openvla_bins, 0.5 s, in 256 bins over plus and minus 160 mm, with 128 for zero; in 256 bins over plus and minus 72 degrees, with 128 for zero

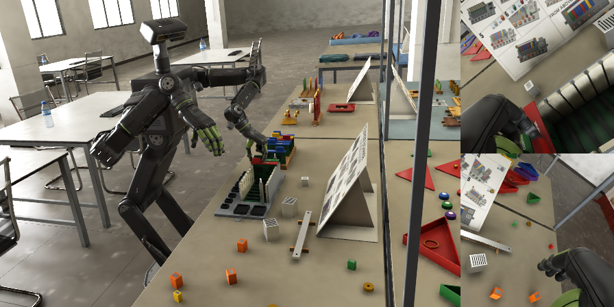R -73 -19 1225, 10 93 37, 78 16 -61, 96, tips 15 -12 123, 21 106 124, 4 106 125, -13 107 122, -28 104 102. L 118 24 1667, 5 94 35, -95 -7 32, 24, tips 14 -17 124, 15 -68 124, 6 -45 63, -10 -43 56, -22 -42 51. Base. Camera 756, -10 -93 -36

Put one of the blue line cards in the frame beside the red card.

128 128 128 128 128 128 255 128 128 128 128 128 128 128 128 128 128 128 128 128 128 128 124 97 124 129 138 132 95 128 132 128 128 118 129 128 129 135 128 129 133 128 130 132 128 128 128
